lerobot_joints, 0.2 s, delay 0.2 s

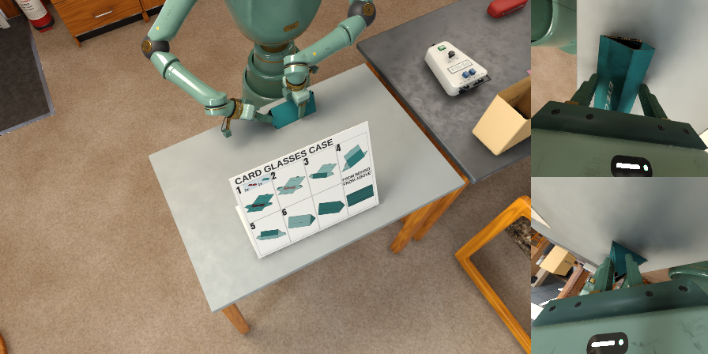R joints 3 50 -19 105 108 -66 -102, 384 -228 43, 19 73 -66, -74 -33 -58, 22. L joints 60 -6 -88 75 85 -105 25, 373 -102 22, 0 0 -100, 100 1 0, 70. Torso joints 325. Base. Camera 1178 -553 1201, -45 17 -88, 45 89 -6
{"right_j1.pos": 2.9, "right_j2.pos": 49.5, "right_j3.pos": -18.7, "right_j4.pos": 104.8, "right_j5.pos": 107.8, "right_j6.pos": -66.0, "right_j7.pos": -101.7, "right_grip.pos": 20, "left_j1.pos": 59.6, "left_j2.pos": -6.3, "left_j3.pos": -87.7, "left_j4.pos": 75.0, "left_j5.pos": 85.0, "left_j6.pos": -104.7, "left_j7.pos": 25.4, "left_grip.pos": 64, "t1.pos": 324.5, "forward.pos": 0.0, "left.pos": 0.0, "turn_left.pos": 0.0}

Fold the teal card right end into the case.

{"right_j1.pos": 2.9, "right_j2.pos": 49.4, "right_j3.pos": -18.9, "right_j4.pos": 105.0, "right_j5.pos": 107.7, "right_j6.pos": -65.9, "right_j7.pos": -101.5, "right_grip.pos": 20, "left_j1.pos": 59.4, "left_j2.pos": -6.4, "left_j3.pos": -87.8, "left_j4.pos": 74.5, "left_j5.pos": 84.6, "left_j6.pos": -104.2, "left_j7.pos": 25.0, "left_grip.pos": 63, "t1.pos": 324.3, "forward.pos": 0.0, "left.pos": 0.1, "turn_left.pos": 0.0}
